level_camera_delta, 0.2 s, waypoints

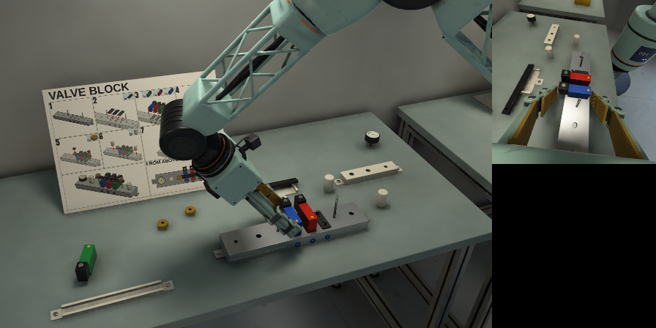R 88 752 864, 58 78 22, 34 0 -94, 89. Camera 823, 1 58 81, 100 -1 0

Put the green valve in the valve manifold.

R499493500500500500511
